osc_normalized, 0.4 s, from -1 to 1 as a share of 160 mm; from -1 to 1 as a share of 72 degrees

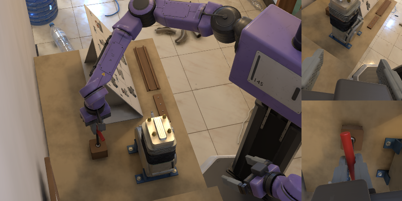R 488 -442 163, 1 1 -100, -95 33 -1, 14. L 395 63 365, -10 -80 -59, -99 13 0, 94. Base. Camera 1100 268 1592, -47 -37 -80, -66 75 5

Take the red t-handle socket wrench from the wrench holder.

[-0.006, 0.002, 0.045, 0.000, 0.000, 0.000, 0.81, 0.000, 0.000, 0.000, 0.000, 0.000, 0.000, -1.00, 0.000, 0.000, 0.000]
